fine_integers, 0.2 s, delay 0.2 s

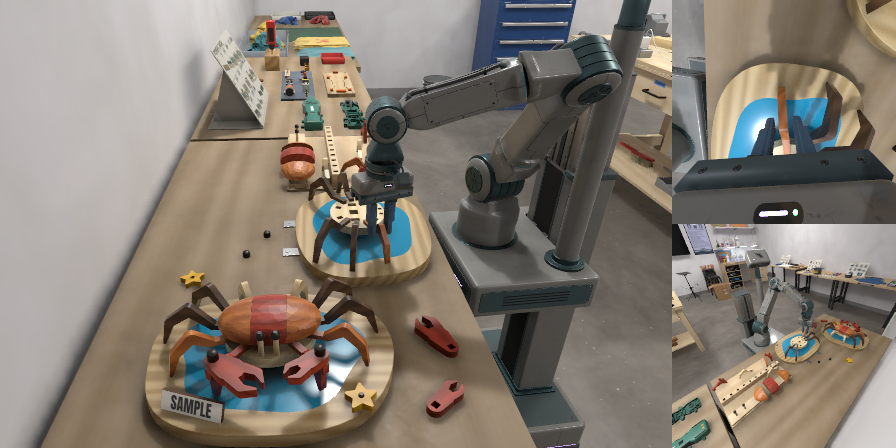R 389 209 82, 0 0 -100, 97 25 0, 24. Base. Camera 594 1050 593, -12 -86 -50, -99 14 0
38884,20874,8212,19193,24820,-49,2403,0,0,0

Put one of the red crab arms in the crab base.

38886,20898,8970,19196,24829,-48,2003,-2,-2,-3
